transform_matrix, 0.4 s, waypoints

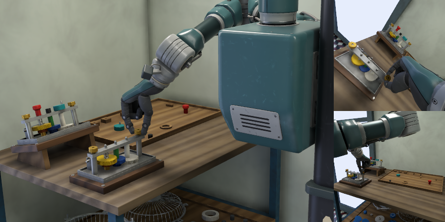R 444 -13 97, 0 0 -100, 98 19 0, 7, tips 12 31 124, 17 61 126, 7 44 72, -10 41 63, -22 40 58. Camera -471 956 518, 62 -74 -27, -77 -64 -3
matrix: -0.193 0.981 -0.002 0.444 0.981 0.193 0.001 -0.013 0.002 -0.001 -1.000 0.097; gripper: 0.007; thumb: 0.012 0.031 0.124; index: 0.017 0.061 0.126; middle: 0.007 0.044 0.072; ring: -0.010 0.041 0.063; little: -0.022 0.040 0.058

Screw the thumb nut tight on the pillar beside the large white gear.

matrix: -0.192 0.981 -0.002 0.444 0.981 0.192 0.001 -0.013 0.001 -0.002 -1.000 0.098; gripper: 0.014; thumb: 0.016 0.025 0.125; index: 0.015 0.067 0.126; middle: 0.007 0.044 0.071; ring: -0.010 0.041 0.064
